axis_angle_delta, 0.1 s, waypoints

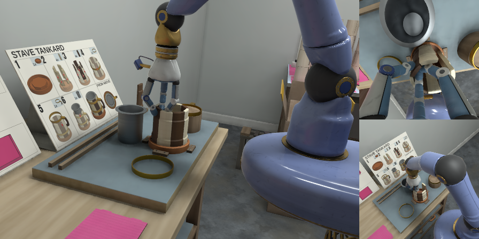R 470 21 936, 2 1 -100, -69 -72 -2, 4, tips 0 -18 146, 5 3 144, -6 3 144. Base. Camera 179 833 1220, 26 -91 -33, -95 -31 9

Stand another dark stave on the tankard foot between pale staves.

position: 0.0 0.0 0.0; rotation: -0.35 -0.80 -0.49 0.4; gripper: 0.2; thumb: 0.0 0.5 -0.4; index: -0.7 -0.4 -0.6; middle: 0.7 -0.4 -0.6
base: 0.0 0.0 0.0
